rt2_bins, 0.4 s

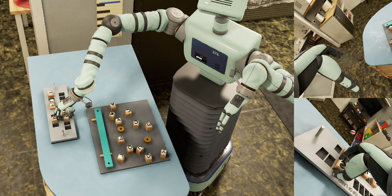R 689 -346 34, 0 0 -100, 82 -57 0, 31, tips 13 17 104, 18 61 106, 3 60 105. L 484 284 336, 0 0 -100, -100 0 0, 81, tips 13 10 103, 18 -89 104, 3 -90 105. Base. Camera 1359 541 1308, -57 -39 -72, -63 77 8

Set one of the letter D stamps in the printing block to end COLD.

0 128 128 139 128 128 128 157 128 128 128 128 128 128 128 128 128 128 128 128 128 128 128 0 128 128 128 128 128 128 128 128 128 128 128 128
